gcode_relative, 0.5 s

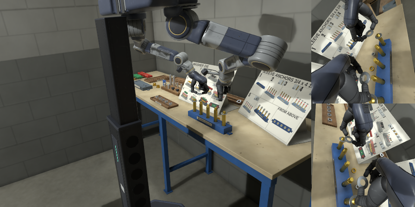R 393 -81 165, -5 1 -100, 64 77 -2, 16, tips 17 25 107, 17 67 107, 6 45 64, -10 42 58, -22 41 52. L 392 77 157, 2 1 -100, -55 83 0, 16, tips 17 -25 107, 17 -67 108, 6 -44 67, -10 -42 60, -22 -40 54. Base. Camera -409 -905 595, 43 83 -35, 87 -48 -8

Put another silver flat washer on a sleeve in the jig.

T1 G91 G1 X-3.2 Y14.3 Z-25.5 A0.0 B0.0 C0.0 S1.0
T2 G91 G1 X1.5 Y-11.0 Z-24.5 A0.0 B-0.6 C1.1 S13.1
